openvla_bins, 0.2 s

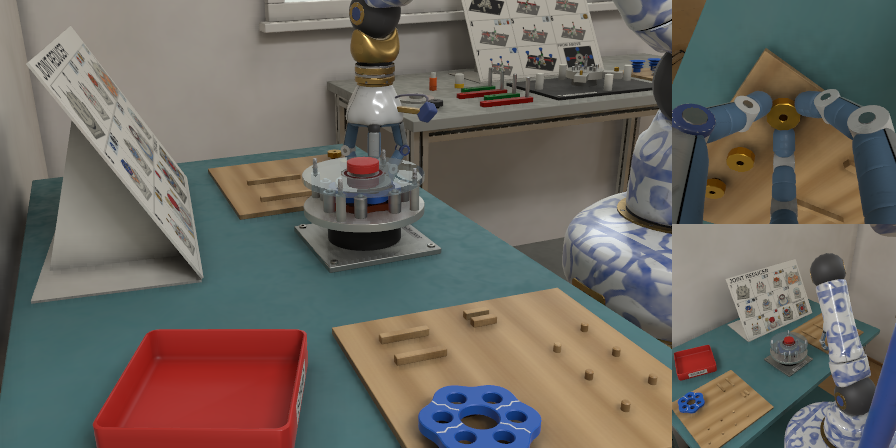R 61 -71 1120, 2 93 36, -90 17 -40, 22, tips 0 -19 147, 16 9 147, -17 10 148. Base. Camera 361, -3 -93 -36

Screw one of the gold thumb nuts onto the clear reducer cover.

128 128 128 128 128 128 9 128 135 125 121 124 124 136 123 123 128 128 128
